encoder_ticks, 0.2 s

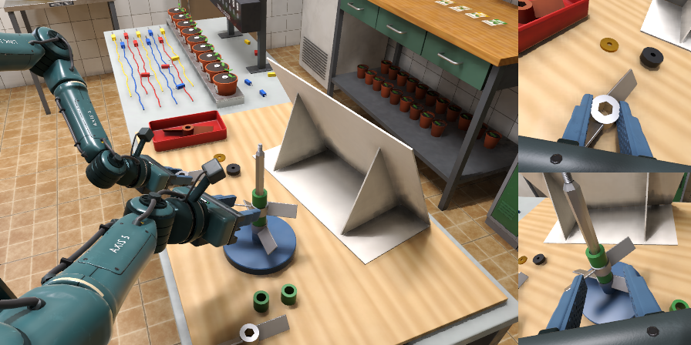R joints 89 8 -115 92 15 -33 -90, 528 142 171, 59 63 -51, 74 -68 1, 44. L joints 31 67 -82 118 -8 -83 -60, 390 406 29, 60 55 -58, 68 -74 0, 29. Torso joints 504. Camera 525 -356 656, 5 77 -63, 100 -6 0
3062,2145,736,3095,2223,1674,1026,44,2406,2815,1116,3385,1958,1099,1368,29,504

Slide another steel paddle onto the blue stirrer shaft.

3052,2212,722,3143,2193,1687,1027,43,2406,2815,1116,3385,1958,1099,1368,0,504
